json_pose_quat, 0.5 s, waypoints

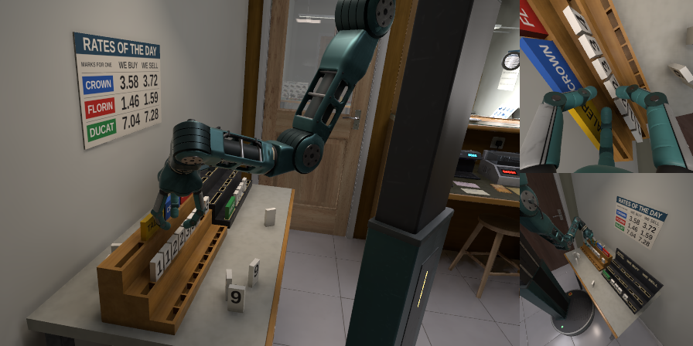R 275 369 149, 22 -4 -98, -89 41 -21, 34, tips 0 -25 152, 22 13 152, -22 13 152. Base. Camera -324 753 503, 64 -70 -31, -72 -69 7
{"arm": {"position": [0.275, 0.369, 0.149], "rotation": [0.080, -0.537, 0.836, -0.076], "gripper": 0.034, "thumb": [0.000, -0.025, 0.152], "index": [0.022, 0.013, 0.152], "middle": [-0.022, 0.013, 0.152]}, "base": [0.000, 0.000, 0.000]}

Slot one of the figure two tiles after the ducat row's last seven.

{"arm": {"position": [0.276, 0.367, 0.116], "rotation": [0.072, -0.538, 0.836, -0.082], "gripper": 0.035, "thumb": [0.000, -0.026, 0.152], "index": [0.022, 0.013, 0.153]}}
